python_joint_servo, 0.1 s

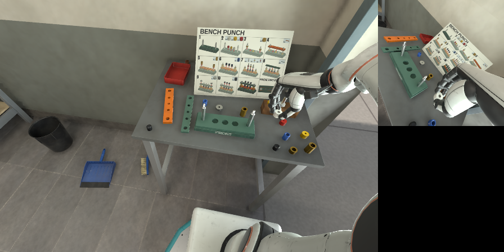R joints 23 -11 119 19 61 -85, 513 -67 134, 1 -1 -100, 88 47 1, 15, tips 22 46 176, 34 82 178, 9 83 177, -15 61 80, -31 60 72. Torso joints 376. Base. Camera 15 170 597, 62 12 -78, 19 -98 0
arm.servo_j([0.403, -0.197, 2.074, 0.339, 1.070, -1.486])
arm.gripper.move(0.015)
arm.move_thumb(0.022, 0.046, 0.176)
arm.move_index(0.034, 0.082, 0.178)
arm.move_middle(0.009, 0.083, 0.177)
arm.move_ring(-0.015, 0.061, 0.080)
arm.move_little(-0.031, 0.060, 0.072)
torso.move(0.376)
base.move(0.000, 0.000, 0.000)

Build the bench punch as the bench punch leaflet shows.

arm.servo_j([0.332, -0.212, 2.018, 0.282, 1.152, -1.453])
arm.gripper.move(0.000)
arm.move_thumb(0.023, 0.057, 0.173)
arm.move_index(0.033, 0.076, 0.176)
arm.move_middle(0.009, 0.078, 0.175)
arm.move_ring(-0.015, 0.061, 0.079)
